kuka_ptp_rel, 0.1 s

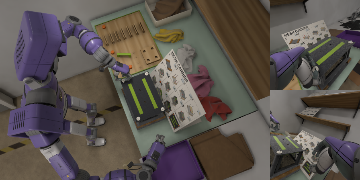R joints 43 52 -24 77 120 -58 -62, 516 -260 235, 14 53 -84, 60 63 50, 34, tips 15 23 124, 24 71 125, 6 71 125, -10 40 66. L joints 26 53 -38 135 27 -64 64, 367 114 187, -2 -35 -94, -100 6 0, 8, tips 18 -28 107, 18 -59 109, 7 -44 65, -11 -42 57. Torso joints 504. Base. Camera 454 -413 1414, -2 35 -94, 100 -8 -5

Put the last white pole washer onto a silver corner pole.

R: GRIP(33.7)
L: PTP_REL {A1 0.54, A2 -0.20, A3 -0.37, A4 -0.43, A5 0.70, A6 -0.49, A7 -0.48}
L: GRIP(0.0)
